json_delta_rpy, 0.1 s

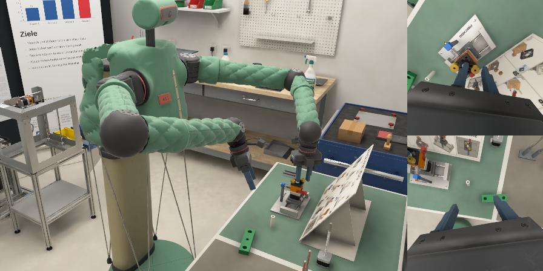R 617 -140 201, 42 4 -91, 38 -92 14, 81. L 744 95 133, 0 0 -100, 79 61 0, 30. Base. Camera 1040 -1224 900, -46 79 -41, 86 51 1

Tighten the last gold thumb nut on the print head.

{}
